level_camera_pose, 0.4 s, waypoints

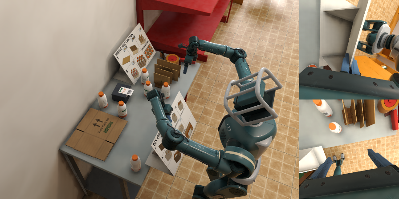R 240 1270 1309, -8 100 4, 39 0 92, 110. L 99 1307 893, 44 87 -20, 79 -49 -37, 3. Base. Camera 2432, -1 78 63, 100 1 0
R560817577492600504539500592110 L525827473544587480579451463003 B500500500

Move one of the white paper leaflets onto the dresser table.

L525827473545587480579451463000 B499562500
